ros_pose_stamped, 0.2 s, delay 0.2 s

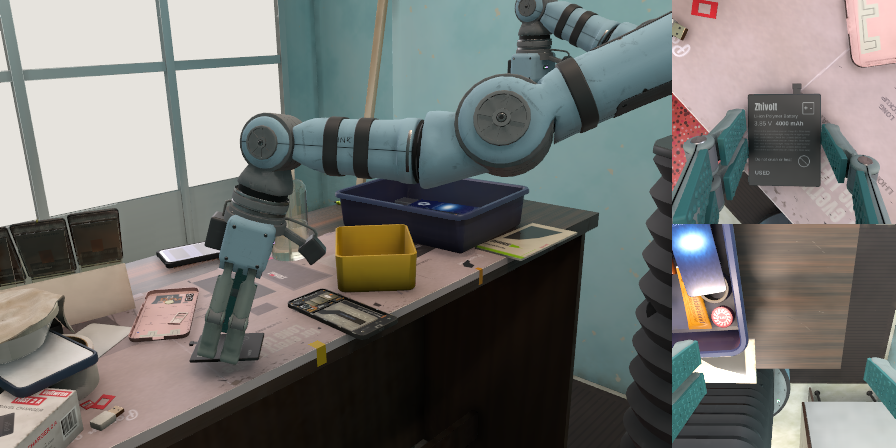R 553 -212 936, 0 0 -100, 0 -100 0, 120. L 501 547 798, 17 27 -95, 73 -68 -6, 61. Camera -60 879 1120, 71 -65 -29, -68 -73 -4
right_pose: {position: {x: 0.5531, y: -0.2118, z: 0.9358}, orientation: {x: 1.000, y: 0.000, z: -0.001, w: 0.000}}
right_gripper: {position: 0.1200}
left_pose: {position: {x: 0.5014, y: 0.5474, z: 0.7979}, orientation: {x: -0.906, y: -0.392, z: -0.134, w: 0.090}}
left_gripper: {position: 0.0609}

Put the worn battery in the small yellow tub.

right_pose: {position: {x: 0.5527, y: -0.2122, z: 0.9360}, orientation: {x: 1.000, y: 0.000, z: 0.000, w: 0.000}}
left_pose: {position: {x: 0.5129, y: 0.4782, z: 0.8405}, orientation: {x: -0.906, y: -0.392, z: -0.133, w: 0.089}}
left_gripper: {position: 0.0527}
